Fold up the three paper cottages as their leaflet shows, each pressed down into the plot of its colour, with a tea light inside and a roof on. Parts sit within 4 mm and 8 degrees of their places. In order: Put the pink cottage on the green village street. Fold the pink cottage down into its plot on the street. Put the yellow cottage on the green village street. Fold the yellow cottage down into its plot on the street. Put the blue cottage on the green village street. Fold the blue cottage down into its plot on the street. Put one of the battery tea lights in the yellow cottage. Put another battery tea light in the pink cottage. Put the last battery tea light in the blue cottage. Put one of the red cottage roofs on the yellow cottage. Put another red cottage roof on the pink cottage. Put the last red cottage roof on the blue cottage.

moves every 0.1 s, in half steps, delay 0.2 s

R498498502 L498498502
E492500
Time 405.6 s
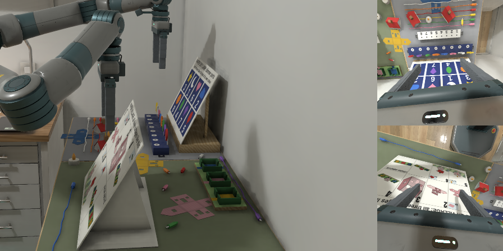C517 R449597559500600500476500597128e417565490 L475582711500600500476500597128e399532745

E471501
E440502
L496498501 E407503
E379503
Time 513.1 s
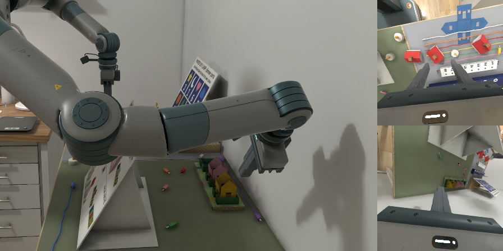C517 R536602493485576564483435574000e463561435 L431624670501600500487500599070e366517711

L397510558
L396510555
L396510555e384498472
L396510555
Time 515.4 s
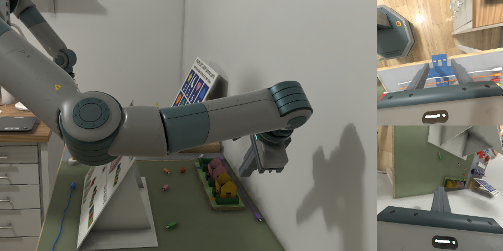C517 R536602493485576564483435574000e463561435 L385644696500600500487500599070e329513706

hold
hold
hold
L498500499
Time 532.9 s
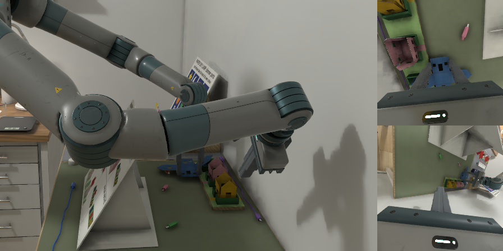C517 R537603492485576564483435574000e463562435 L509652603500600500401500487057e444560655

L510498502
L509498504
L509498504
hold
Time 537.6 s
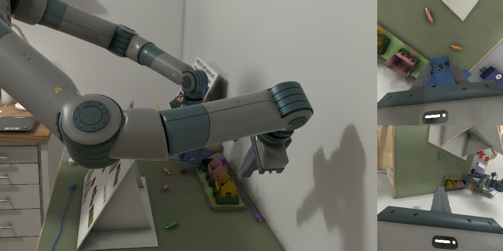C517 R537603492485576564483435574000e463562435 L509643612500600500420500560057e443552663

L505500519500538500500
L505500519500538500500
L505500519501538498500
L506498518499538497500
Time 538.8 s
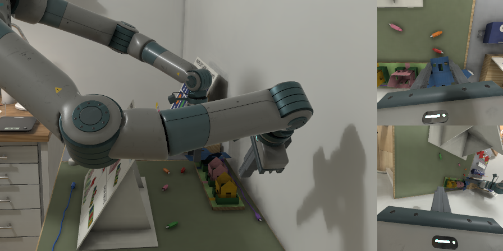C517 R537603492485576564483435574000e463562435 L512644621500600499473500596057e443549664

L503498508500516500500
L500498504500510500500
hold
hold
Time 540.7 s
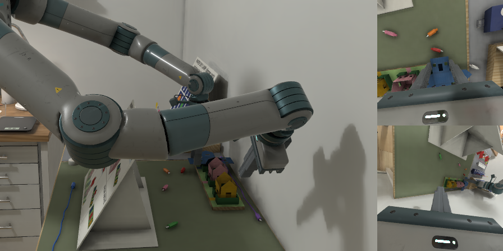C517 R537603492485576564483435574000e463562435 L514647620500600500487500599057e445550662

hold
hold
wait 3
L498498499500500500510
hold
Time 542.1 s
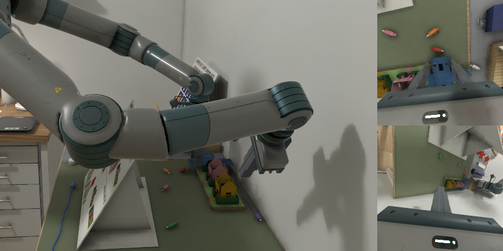C517 R537603492485576564483435574000e463562435 L514648619500600500487500599067e445551661

L498484499501500498491
L502482501
L506482501500500500474
L513486501
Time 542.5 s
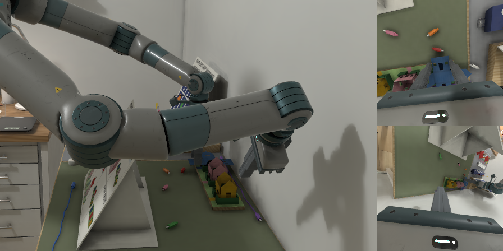C517 R537603492485576564483435574000e463562435 L514646619500600500487500599058e445550662

L517490501500500500490
L519494502
L520496504500500500493
L522498505
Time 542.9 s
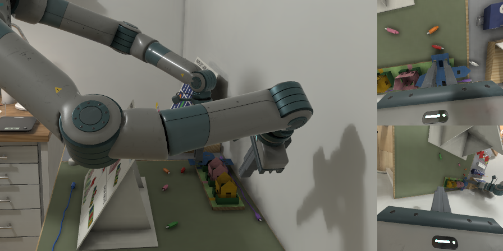C517 R537603492485576564483435574000e463562435 L516644619500600500487500599022e446549661

L522498505501500498496
L523500503
L523500503
L523502503
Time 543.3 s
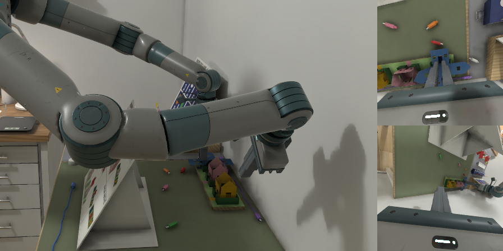C517 R537603492485576564483435574000e463562435 L520644620500600500487500599011e448549658

L521502502500500500500
L518502503
L515502504
L514502504
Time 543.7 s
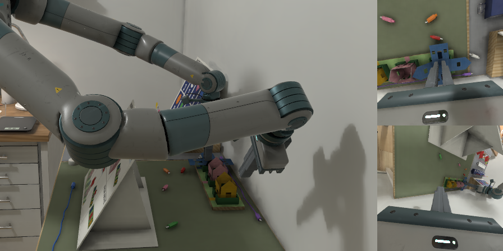C517 R537603492485576564483435574000e463562434 L524645620500600500487500599011e450549654

L509502504
L506500502
hold
L499498502
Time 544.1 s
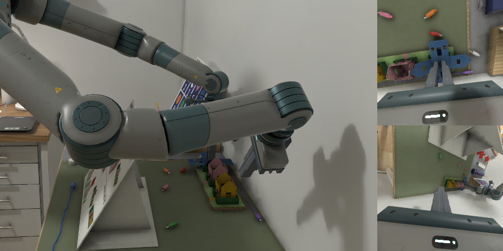C517 R537603492485576564483435574000e463562434 L527645621500600500487500599011e451550652

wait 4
L497500501
L497502503
hold
L495504502
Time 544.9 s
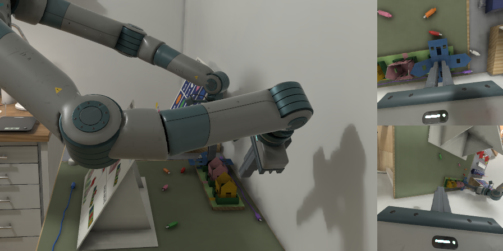C517 R537603492485576564483435574000e463562434 L527646621500600500487500599011e452550651

L495504502
L495506502
L497506503
L497506501
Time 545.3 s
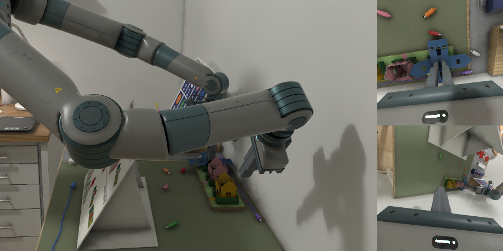C517 R537603492485576564483435574000e463562434 L527646621500600500487500599011e451550651

L497504501
L498506499
L498508499
hold
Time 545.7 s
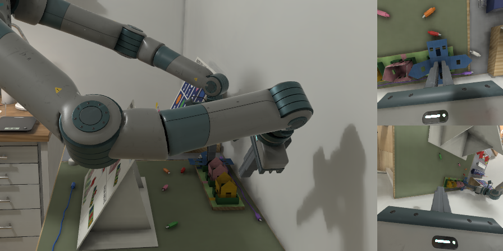C517 R536602492485576564483435574000e463562434 L527647621500600500487500599011e451551651

L498510499
L498512499
L498514499
L497516501
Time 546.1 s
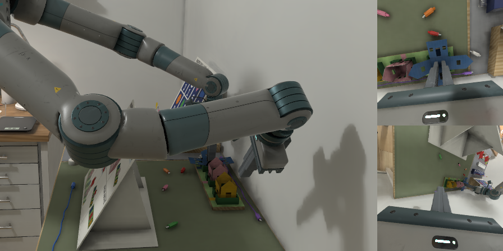C517 R536602492485576564483435574000e463562435 L527648621500600501487500599011e452551650

L497518501
L497520501
L496522500
L497520501
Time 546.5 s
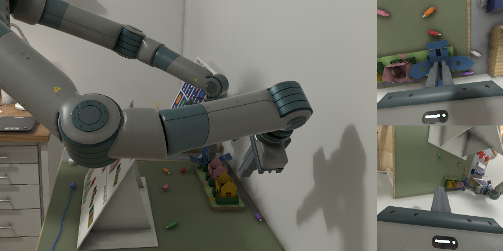C517 R536602492485576564483435574000e463562435 L527648621500600501487500599011e452551650

L499518502
L499520502
L499522502
L499526502
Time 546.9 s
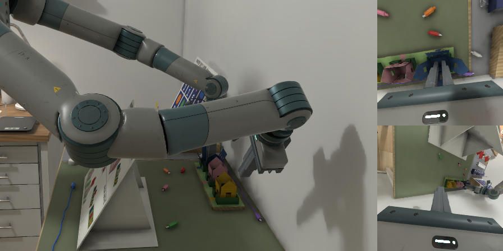C517 R536602492485576564483435574000e463562435 L527649621500600500487500599011e452552649

hold
L499508502
L497504503
hold
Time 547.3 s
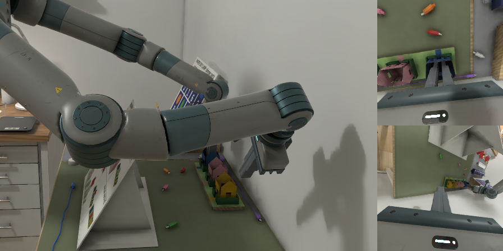C517 R537603492485576564483435574000e463562435 L527652621500600500487500599011e452553648

hold
hold
hold
hold
hold
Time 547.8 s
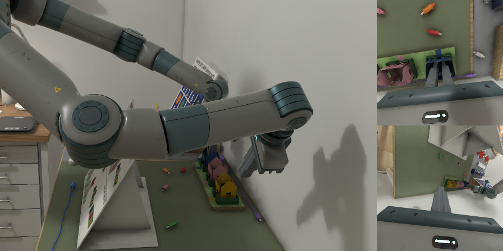C517 R536603492485576564483435574000e463562435 L527652621500600500487500599011e452553648

hold
hold
L495504502
hold
hold
hold
L495506502
hold
hold
L497508503
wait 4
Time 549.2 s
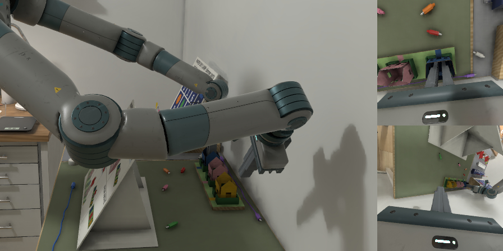C517 R536602492485576564483435574000e463562435 L527652621500600500487500599011e452553648

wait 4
L495500502
L495488502
L495468502
L496444500
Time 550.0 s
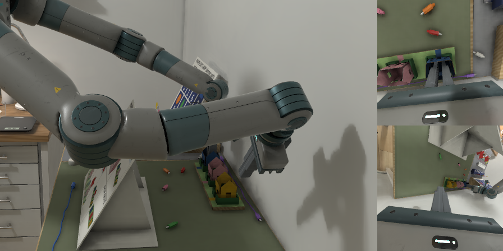C517 R537603492485576564483435574000e463562435 L527652621500600500487500599011e452553648

L496422500
L496410498
L497402501
L495400502
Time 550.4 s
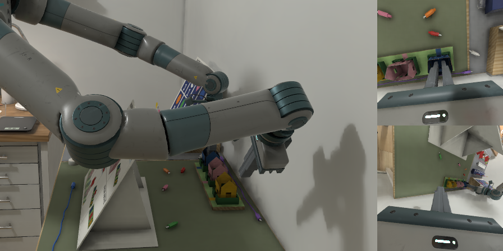C517 R537603492485576564483435574000e463562434 L527646621501600500487500599011e451550652

L485406504499502502500
L472420510499506502505
L448446515499510502500
L427468523500512500500
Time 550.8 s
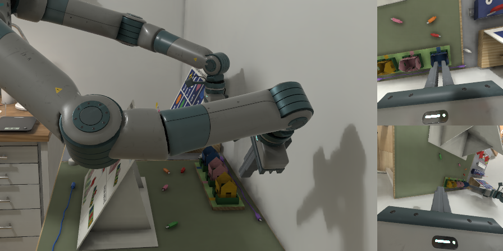C517 R537603492485576564483435574000e463562434 L526630621501600501487499599011e451541657

L412484528500514500500
L403490528499516502500
L399492526499518502500
L400492525499518502503
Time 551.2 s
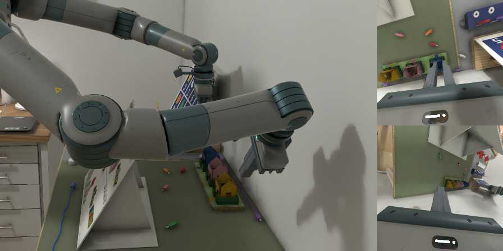C517 R537603492485576564483434574000e463562434 L517623624501600501493499600016e445537668

L400490525499518502500
L398490524499518502503
L395492520499520502500
L395496516499524502500
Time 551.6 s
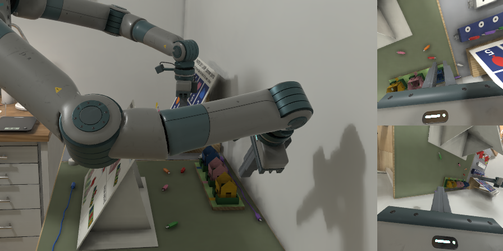C517 R537602492485576564483435574000e463562435 L499621629501600501504499600021e435536680

L397500508499528502500
L397502497499532502504
L398502493499536502500e456492531
L399502492499536502500
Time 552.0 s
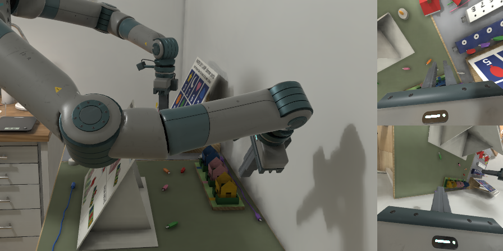C517 R536602492485576564483435574000e463562435 L483621631501600500518500598025e424535689

L402504491499536502500
L402506491500538500503
L402508491500538500500
L401510488499536502500
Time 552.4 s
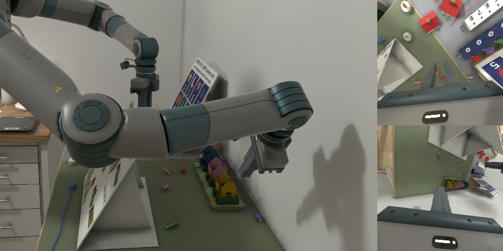C517 R537602492485576564483435574000e463562435 L469622630501600500535500594025e416534694

L403512482499530502500
L407518473499524502500
L413522458
L417528445
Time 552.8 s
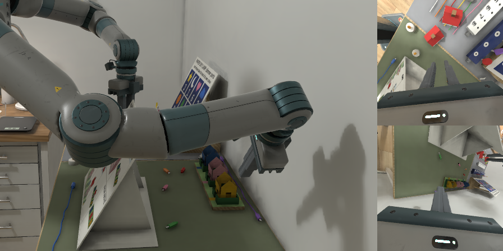C517 R536602493485576564483435574000e463562435 L451624628501600500555500584028e409535698

L422532438
L426534438
L439542444500500500500e529548469
L453552447
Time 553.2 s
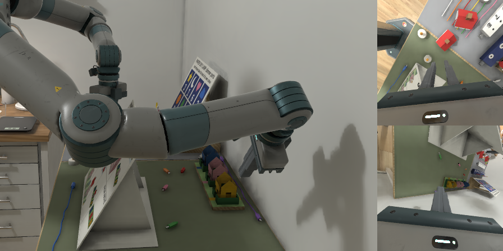C517 R536602492485576564483435574000e463562435 L438629619500600500559500581028e408540697

L473558456
L490560463
L498550473
L502536481
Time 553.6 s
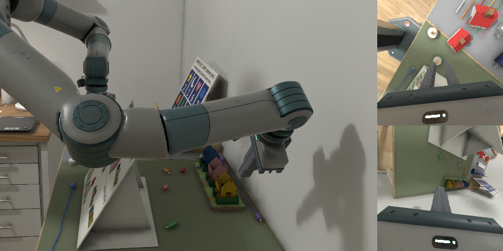C517 R536602492485576564483435574000e463562435 L431636612500600500559500581028e412548692

L498520488
hold
hold
hold
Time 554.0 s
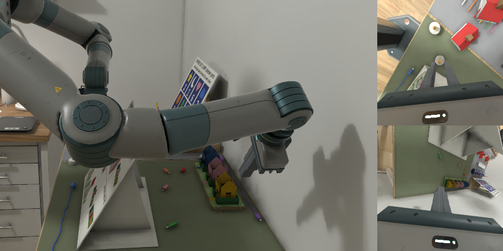C517 R537603492485576564483435574000e463562435 L432643608500600500559500581028e415554688

hold
L499502502
L499504502500500500503
L499510502
L497514501500500500494
L497518501
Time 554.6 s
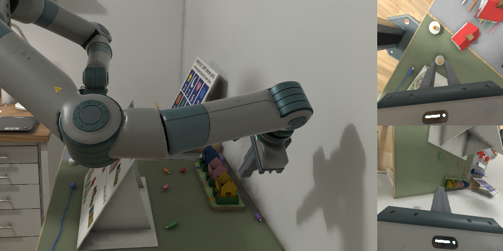C517 R537603492485576564483435574000e463562435 L432643608500600500559500581031e415554688

L496520500500502500500
L497522501
L500522500
L500520500
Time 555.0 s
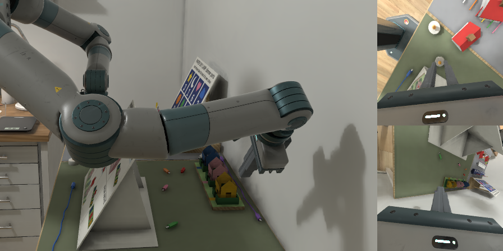C517 R537603492485576564483435574000e463562435 L432646608500600500559500581025e414555688

L498518499500500500503
L497514501
L497512501500500500495
hold
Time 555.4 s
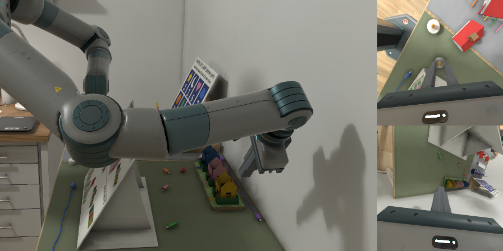C517 R537603492485576564483435574000e463562435 L432650608500600500559500581028e414557687

hold
hold
hold
L498498499500500500496
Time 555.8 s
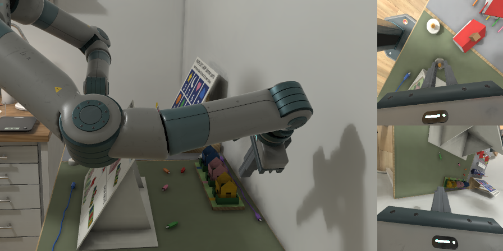C517 R536602492485576564483435574000e463562435 L432652608500600500559500581023e414558687

hold
L498498499500500500496
hold
L499498502500500500496
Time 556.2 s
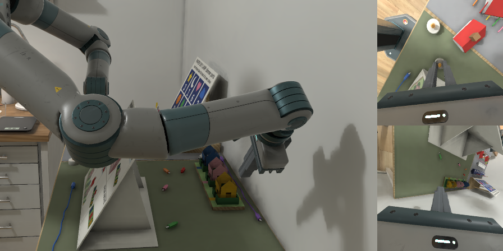C517 R536603492485576564483435574000e463562435 L432652608500600500559500581015e414558687

hold
L497498501500500500497
hold
hold
L498500499
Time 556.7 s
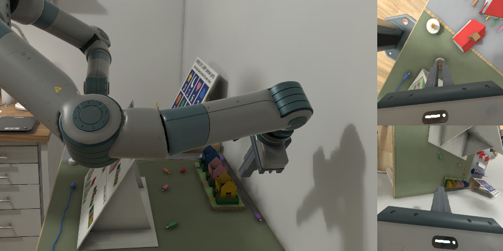C517 R537603492485576564483435574000e463562435 L432651608500600500559500581011e414558687

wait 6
L500490500
L500480500
L499462502
L497448507501498498500
L494432519
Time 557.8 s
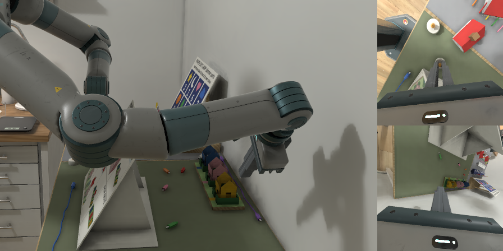C517 R537603492485576564483435574000e463562435 L432650608500600500559500580011e414557687

L492422529
L496420540
L506426546500498500500
L526436550499496502500
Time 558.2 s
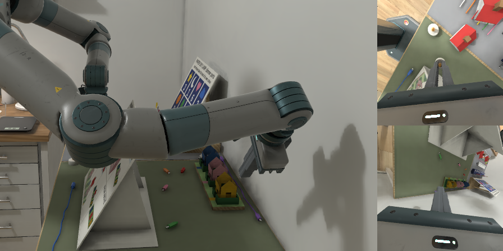C517 R537603492485576564483435574000e463562435 L432642610501600500559500581011e413552690

L543446551499492502500
L559454551500492500500
L565458552500490500500
L567464551502488501500
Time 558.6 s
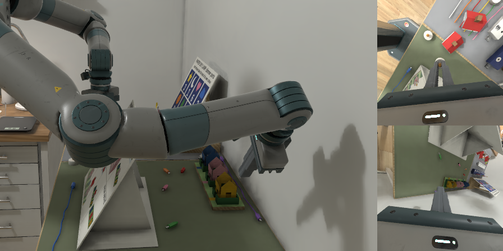C517 R536602492485576564483435574000e463562435 L435630618500600500557500582011e408542696

L573468549500486500500
L580476537501482498500e519474497
L586484524501478498500
L591490511501474498500
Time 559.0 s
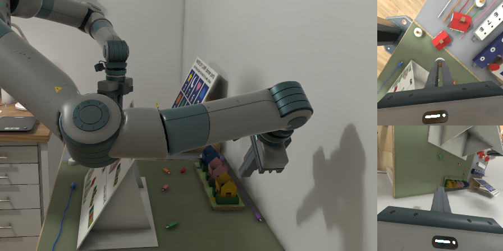C517 R536602493485576564483435574000e463562435 L446624626500600500552500586011e407536699

L593494505500472500500
L596494504500470500500
L597494502501470498500
L597494502501470498500
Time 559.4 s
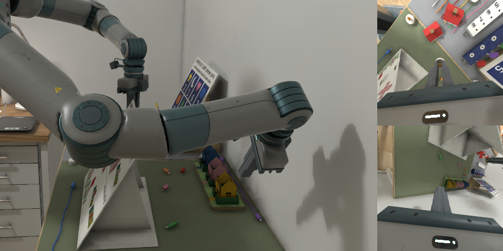C517 R537603493485576564483435574000e463562435 L461622630500600500540500592011e412534696

L595494502501470498500
L592494498501470498500
L589494490501472498500
L579496473501476498500
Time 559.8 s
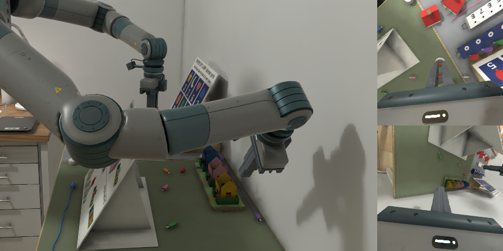C517 R537602493485576564483435574000e463562435 L477621630500600500523500597011e421535691

L568498453501480498500
L560502436501482498500e568508438
L556504424501484498500
L554504419501484498500
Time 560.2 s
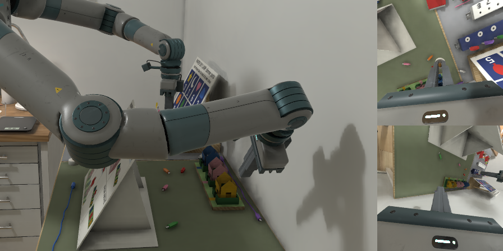C517 R537603493485576564483435574000e463562435 L490621627500600500509500600011e430536684

L553502418501484498500
L551504417500484500500
L550504419498486499500
L546504418498486499500
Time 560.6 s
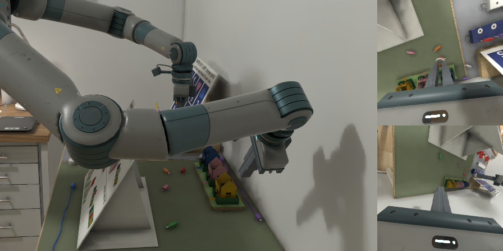C517 R537603492485576564483435574000e463562434 L500622614500600501500499600011e441537673

L544504419499486497500
L544504417501488498500
L546504418501490498500
L547502416
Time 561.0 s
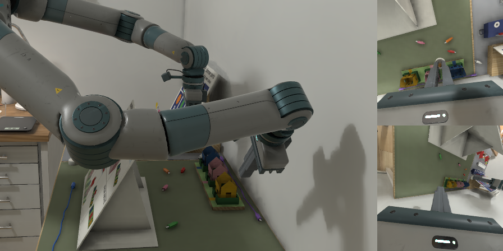C517 R537603492485576564483435574000e463562434 L508623600500600500492500600011e450539661

L545502415
L543502414
L541502415
L541504415
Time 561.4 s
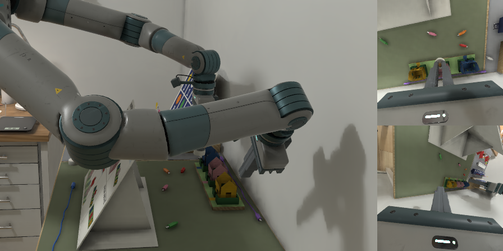C517 R537603492485576564483435574000e463562434 L516624587500600501487499599011e457541646

L541506415
L542508418
L544510423
L544516443
